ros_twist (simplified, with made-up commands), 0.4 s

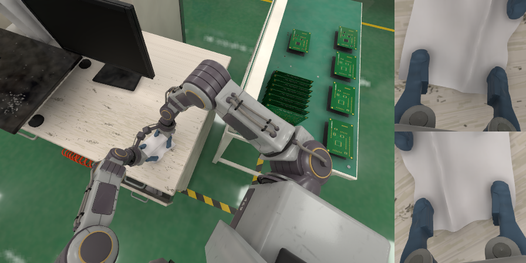R 443 -142 16, 7 46 -88, 99 -15 0, 64. L 455 -62 16, -7 -47 -88, -99 15 0, 64. Base. Camera 191 -46 682, 20 -30 -93, -83 -56 0

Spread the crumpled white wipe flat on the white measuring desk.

right_twist: {linear: {x: -0.008, y: 0.002, z: 0.014}, angular: {x: 0.00, y: 0.04, z: 0.00}}
right_gripper: {position: 0.054}
left_twist: {linear: {x: -0.008, y: 0.001, z: 0.013}, angular: {x: 0.02, y: 0.04, z: 0.00}}
left_gripper: {position: 0.054}
cmd_vel: {linear: {x: 0.000, y: 0.000}, angular: {z: 0.000}}
